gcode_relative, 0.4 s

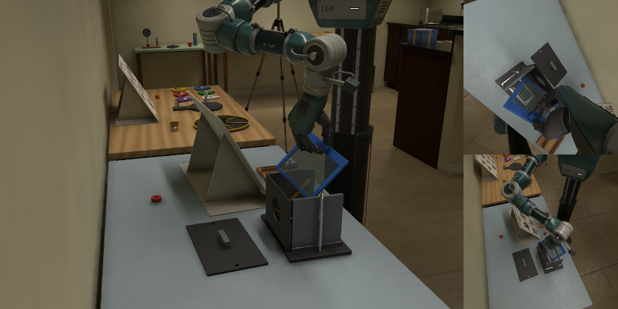R 403 91 235, -59 16 -79, 61 -55 -57, 9, tips 15 34 124, 24 57 126, 6 58 125, -10 42 56, -22 42 51. Base. Camera 1371 460 575, -80 -50 -33, -53 85 -2

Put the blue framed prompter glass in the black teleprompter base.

G91 G1 X2.3 Y-2.9 Z-44.2 A3.8 B-3.1 C-4.8 S0.0
M100 (thumb) 1.3 -0.8 0.5
M100 (middle) -0.1 -1.6 -0.8
